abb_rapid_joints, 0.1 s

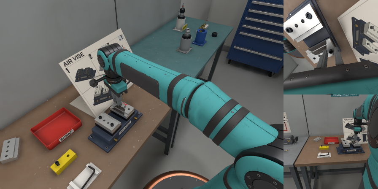R joints 30 -13 112 0 81 90, 457 -229 966, 0 0 -100, 86 -50 0, 21. Camera 165 256 1525, 25 -69 -68, -94 -34 0
MoveAbsJ [30.1,-13.4,112.0,0.2,81.2,90.2], vmax, fine, tool0;
g_MoveTo 21.5;

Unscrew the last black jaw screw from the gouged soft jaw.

MoveAbsJ [30.1,-13.4,112.1,0.1,81.2,125.7], vmax, fine, tool0;
